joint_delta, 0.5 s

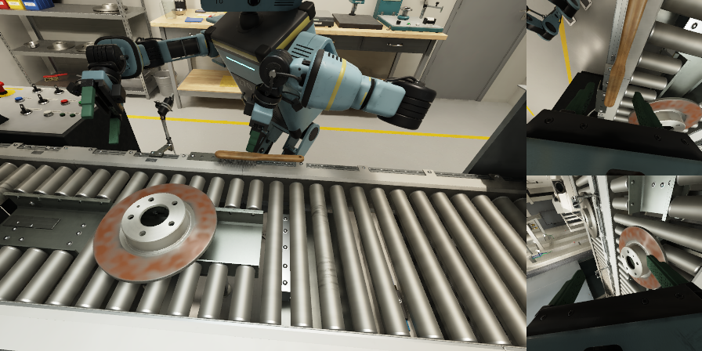R joints 117 7 -72 67 -97 43 -92, 677 132 1085, 44 76 -47, -24 -40 -88, 110. L joints -14 97 63 138 106 -83 10, 359 304 1008, 19 -20 -96, 72 70 0, 68. Torso joints 379. Camera 723 757 1402, -50 -55 -68, -76 65 3

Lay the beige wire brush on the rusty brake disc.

R499500500500500499500500 L482511481500473529504500
